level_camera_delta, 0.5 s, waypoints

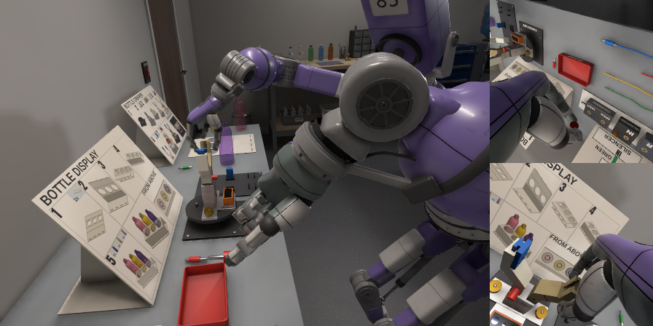R -129 294 775, 0 100 0, -100 0 -2, 21, tips 14 21 124, 15 72 125, 7 43 74, -10 40 66. L -26 237 275, -76 52 -39, 3 -57 -82, 2, tips 15 -35 125, 16 -59 125, 7 -44 66, -10 -42 59. Base. Camera 1354, -3 41 91, 100 7 0

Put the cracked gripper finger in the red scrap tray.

R500500500500500500489t501507500i500491500m500500500r500500500 L500500500500500500498t501494498i501506498m500499500r500500500 B500500500
